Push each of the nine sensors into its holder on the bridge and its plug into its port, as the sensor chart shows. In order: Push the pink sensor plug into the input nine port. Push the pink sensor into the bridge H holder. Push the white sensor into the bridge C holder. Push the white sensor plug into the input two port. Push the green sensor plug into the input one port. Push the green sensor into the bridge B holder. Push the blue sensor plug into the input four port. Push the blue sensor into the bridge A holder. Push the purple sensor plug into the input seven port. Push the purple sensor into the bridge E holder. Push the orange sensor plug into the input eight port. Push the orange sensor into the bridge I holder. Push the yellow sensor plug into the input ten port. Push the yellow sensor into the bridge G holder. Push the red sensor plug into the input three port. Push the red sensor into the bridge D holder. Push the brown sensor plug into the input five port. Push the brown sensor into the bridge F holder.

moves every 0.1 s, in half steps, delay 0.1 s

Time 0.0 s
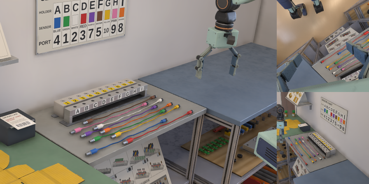C523 R589651647500600500411500455138e644541591

hold
B503502504
B512506513
B524512525
B536519537
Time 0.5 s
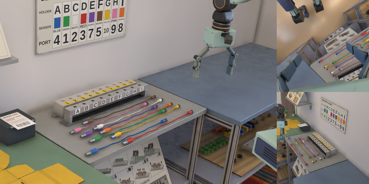C523 R585650647500600500412500453138e642541592

B545525546
B550528553
B553530556
B553530557
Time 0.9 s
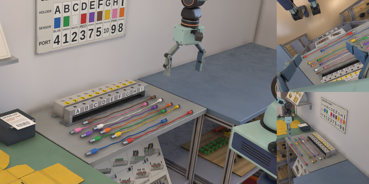C523 R554651647500600500420500441138e622541600

B551529554
B547526550
B539521542
B529516532
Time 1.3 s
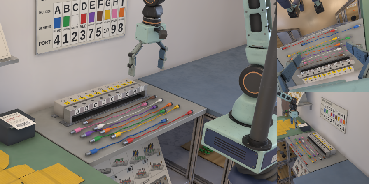C523 R519651642501600500431501428138e590542607

B518510520
hold
hold
hold
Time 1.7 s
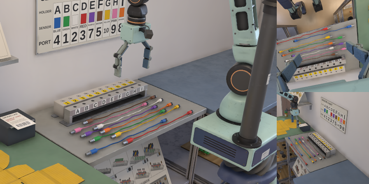C523 R513651640501600500434501425138e584542608

hold
hold
hold
R505506527500484491460
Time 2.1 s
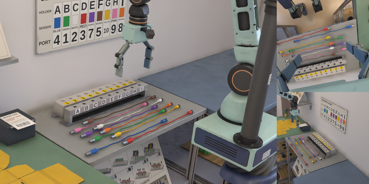C523 R513651640501600500434500425138e585541608

R512514555501468481460
R514530577501460477460
R516542585502456474460
R519548590504454473460
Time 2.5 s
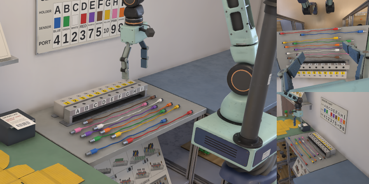C523 R515655652514599502454508411115e577544613

R518550588504454473460
R518552584504456473460
R516554585504454473460
R516556585504454473466
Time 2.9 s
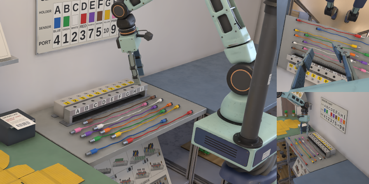C523 R520668673534593512495515401050e560556626

R517556582505454475500
R516558580505452475500
R513560579505452475500
R514564577504452473500
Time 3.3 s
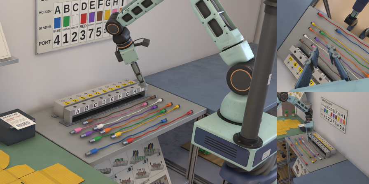C523 R523679689544586525527514405030e552564632

R513568575504452473500
R513570566503454476500
R511570558503454476500
R505560538505460479500
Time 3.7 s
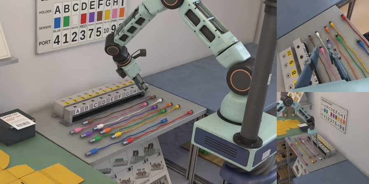C523 R527696706549575544564504423030e541579639

R500546521503468485500
R499524507502482492500
hold
R499500498501498502500
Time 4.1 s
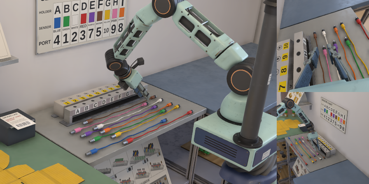C523 R527702709548571552574499433030e537584638

hold
hold
R502512504494500494492
R503526505489500488500
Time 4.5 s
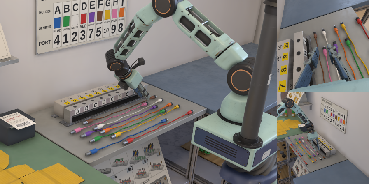C523 R527703709548571552575498434030e537584639

R504530507488500486500
R503524505489498488500
R501520502493498492500
R500516500
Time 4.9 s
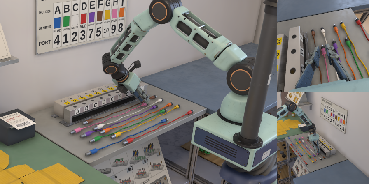C523 R528708710554570547575486435022e536591643

R499512498500500500500
R500508500
hold
hold
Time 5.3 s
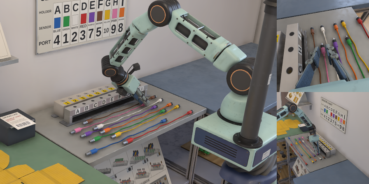C523 R527710710554570547574486435022e535593643

R500500500500500500478
hold
hold
hold
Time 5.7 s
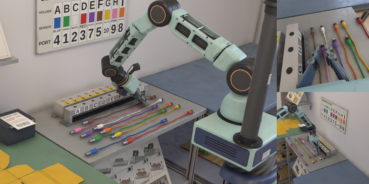C523 R527710710554570547574486435013e535593643

hold
hold
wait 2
R504482500500516521500
R509462500500532541500
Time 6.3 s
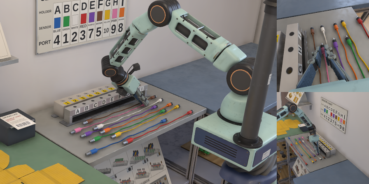C523 R527710710553571546574487434012e537590644

R512448501498540556500
R508442502498544560500
R507440505499548562500
R504442507498548560500
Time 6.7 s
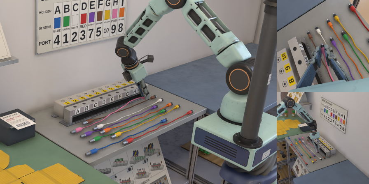C523 R529699710531589533549514414012e555570646

R500444509497546561500
R496444509498546563500
R492448511499546562500
R488452516499546562500
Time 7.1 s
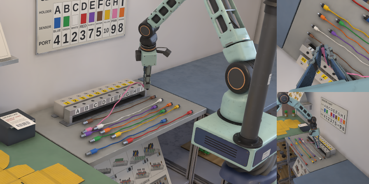C523 R529688711502596527511526404012e570560645

R483456518499546562500
R478460523500546564500
R472468524498546564500
R468476529498544560500
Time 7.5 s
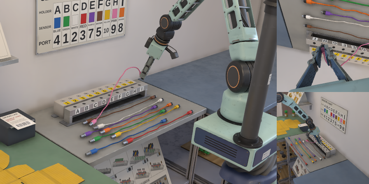C523 R525677716465587534460519410012e592553646

R462488534499538553500
R455498535500530541500
R456510537500518525500
R458520536
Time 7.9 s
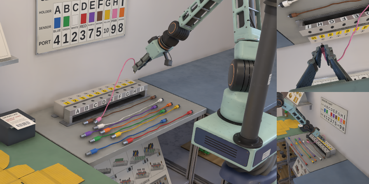C523 R516675723447572545435500424012e600560657

R459532534
R463538529
R469542526
R474540523
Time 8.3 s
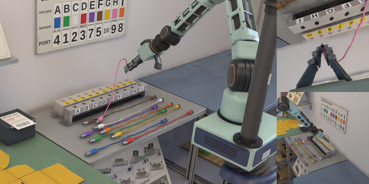C523 R508682730446571546434498425012e593568664

R480534518
R488524511
R493512504
hold
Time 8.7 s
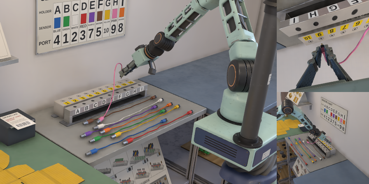C523 R504688734446571546434498425012e589573667

hold
hold
hold
hold
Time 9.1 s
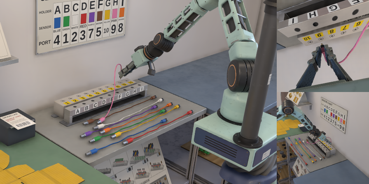C523 R504689734446571546434498425012e589573668

R503500501
hold
hold
hold
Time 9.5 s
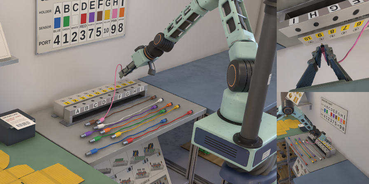C523 R504689734446571546434498425012e589573668

hold
hold
hold
hold
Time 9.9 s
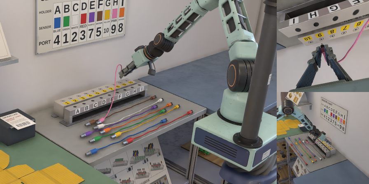C523 R504689734446571546434498425012e589573668

hold
hold
hold
R499508498
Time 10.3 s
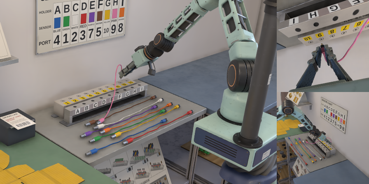C523 R504689734446571546434498425012e589573668

R500516496501498502500
R501518497
R499516498
R498512501
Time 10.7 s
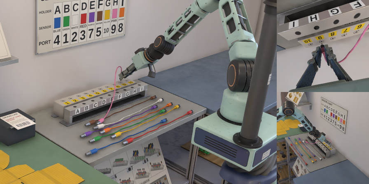C523 R504692733445570546435498424012e590576670

R500512500
R502512499
R502516499
R502520499
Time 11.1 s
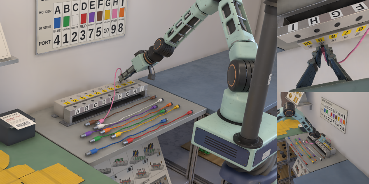C523 R504693733445570546435498424012e590577671

R504524498
R504528498
R502530499
R502526499
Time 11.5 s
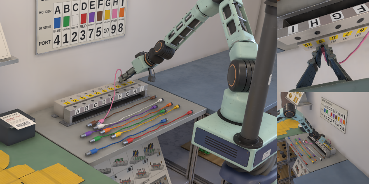C523 R504695733444568547435499424012e591580673

R503522496
R501514497
R501504497
R501500497
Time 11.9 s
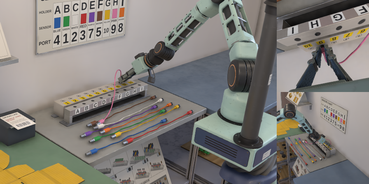C523 R504695733444568547435499424012e591579673

R502496499
R502494499
hold
hold
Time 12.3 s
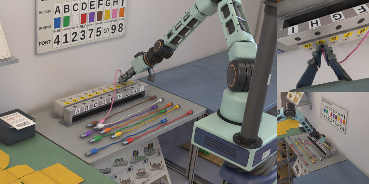C523 R504695733445570546435498424012e590578671

hold
hold
hold
hold
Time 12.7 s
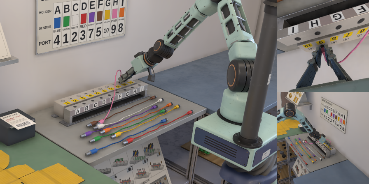C523 R504695733445570546435498424012e590578672

R500498500
hold
hold
hold
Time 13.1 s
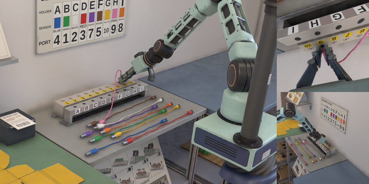C523 R504695733445570546435498424012e590578672

R500500500
hold
hold
hold
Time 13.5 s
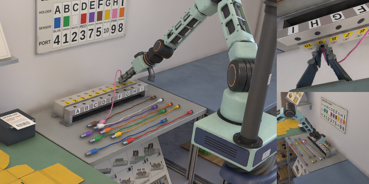C523 R504695733445570546435498424012e590578672

hold
R500500500500500500511
hold
hold
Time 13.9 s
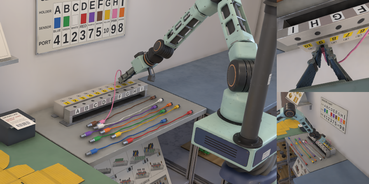C523 R504695734445570546435498424016e590578672

hold
R502492499
R502478499
R506462494
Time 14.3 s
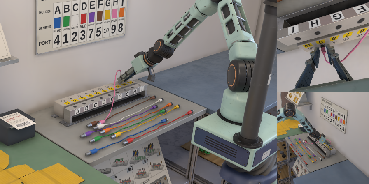C523 R504695733445570546435498424023e590578671

R514448488
R527438479
R542432464
R553426455
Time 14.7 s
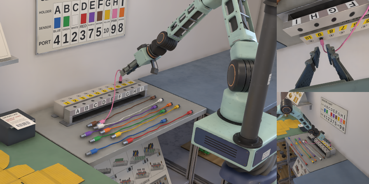C523 R507684731445570546435498424023e593569665

R558424453
R548440458
R523472479
hold
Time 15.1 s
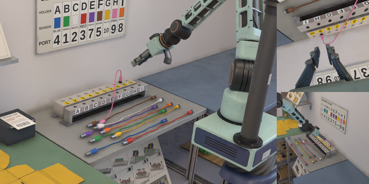C523 R519668720445570546434499425024e605555650

hold
R500500500500500500500
R502496492495504498507
R506492474480512497500
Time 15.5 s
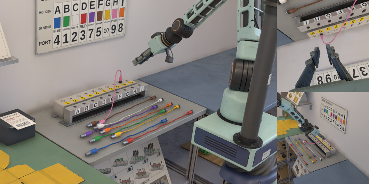C523 R519668720446570546434498425023e605555650

R503492455469520494500
R491498441462524493500
R476506435459524492500
R471512434457526492500
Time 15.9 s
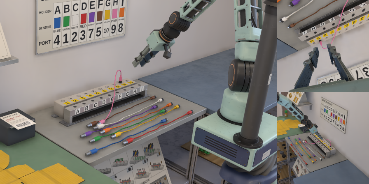C523 R519667710455582535423484438031e592549638

R468518437459526491500
R468522440459526491500
R467526443459526491500
R465526444459526491500
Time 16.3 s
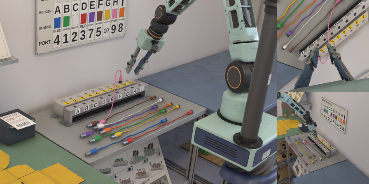C523 R512671696466593514412474461031e580551636

R464528447459524492500
R464530447458524493500
R465532448458526493500
R463534449458526493500
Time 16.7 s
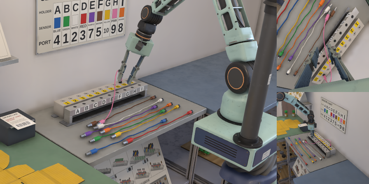C523 R505677686472596494405471484031e573556641

R462536450458524493500
R463538452458524493500
R465542453458526493500
R467544456460526494500
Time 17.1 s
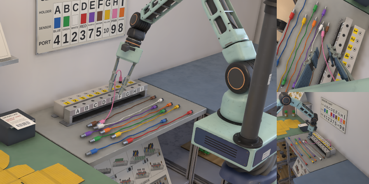C523 R497685675474591468403477512031e565566650

R469548460459526492500
R472552465458526493500
R480550475460524494500
R488540486469520497500
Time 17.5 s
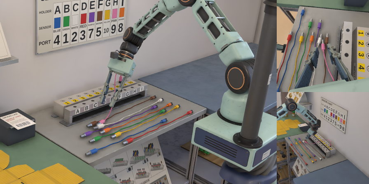C523 R490695666471579446407491536031e559580660

R494528494480514497500
R499514498490506499500
hold
hold
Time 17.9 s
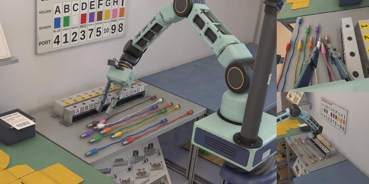C523 R488702664467570437412501547031e558590666

R499514494503502501493
R497530490
R497534490
R498530492
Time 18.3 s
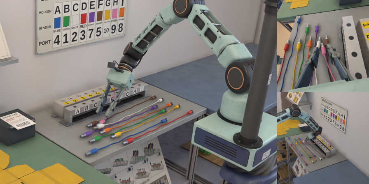C523 R488705662467571438412500547025e557592666

R500524496
R499518498
R500514500
R500510500
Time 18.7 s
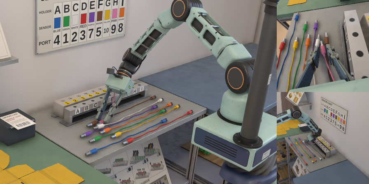C523 R488710661467571438412500547023e556595667

hold
R501506502502500499500
R503506501502500499476
hold
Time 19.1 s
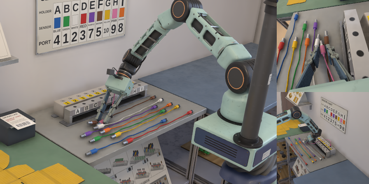C523 R488710661466571438412499547023e556595667

hold
R502506499
hold
hold
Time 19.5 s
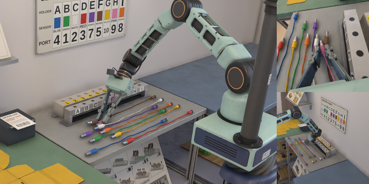C523 R488710661466571438412499547015e556595667

hold
hold
R510484501514492501500
R517462507530482504500
R526442515541474508500
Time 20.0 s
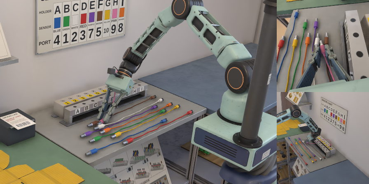C523 R489707662468576444409492541014e557588664

R532436526545472508500
R536438533545472508500
R537442539545472508500
R538450545545472508500
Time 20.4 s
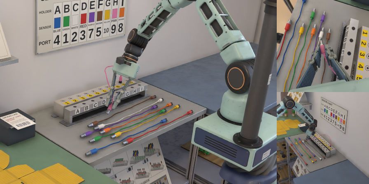C523 R497694669472590467404476516014e564568651

R540456549545472508500
R542462552545472508500
R541464555547472507500
R539468559547472507500
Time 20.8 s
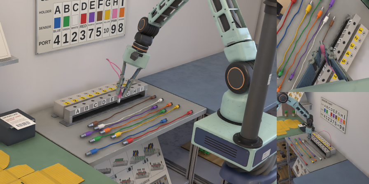C523 R506685681470595493406469485014e573556642

R537474560545472508500
R539478563545472508500
R539482568545472508500
R535488570546474509500
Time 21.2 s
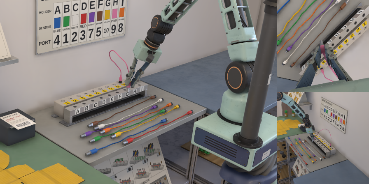C523 R514680694463591518414474455014e582551639

R532494571546474509500
R527500574545472508500
R520506575543472508500
R509516575539476509500
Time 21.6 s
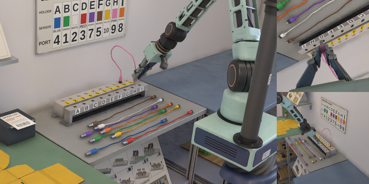C523 R520680710452579538428489432014e598556650

R496524568529482507500
R487526548516490505500
R486522528
R491512512
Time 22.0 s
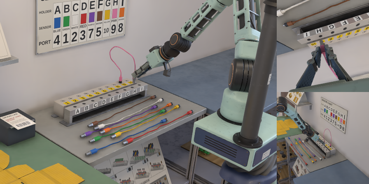C523 R518684721445571544434496425014e603564661

hold
hold
hold
hold
hold
